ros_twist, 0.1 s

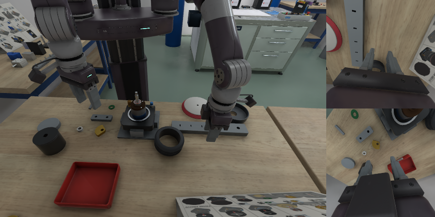R 425 -184 180, 0 -1 -100, 70 72 0, 56. L 600 181 96, 0 0 -100, 93 -35 0, 36. Base. Camera 851 -71 499, -69 23 -68, 30 95 2

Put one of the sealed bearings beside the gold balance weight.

right_twist: {linear: {x: -0.007, y: 0.176, z: 0.046}, angular: {x: 0.00, y: 0.01, z: 0.03}}
right_gripper: {position: 0.050}
left_twist: {linear: {x: 0.000, y: 0.000, z: 0.000}, angular: {x: 0.00, y: 0.00, z: 0.00}}
left_gripper: {position: 0.036}
cmd_vel: {linear: {x: 0.000, y: 0.000}, angular: {z: 0.00}}
